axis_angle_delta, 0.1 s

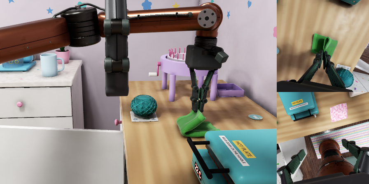R 510 26 1041, 0 0 -100, 0 -100 0, 138. L 768 446 840, -4 0 -100, -100 -2 4, 4. Camera 504 -363 1145, 9 95 -30, 100 -9 1

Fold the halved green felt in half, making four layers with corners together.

right position: 0.0 0.0 0.0; rotation: -0.38 -0.89 0.25 0.1
left position: -3.7 -0.1 0.6; rotation: -0.15 -0.99 0.01 1.6; gripper: 0.0
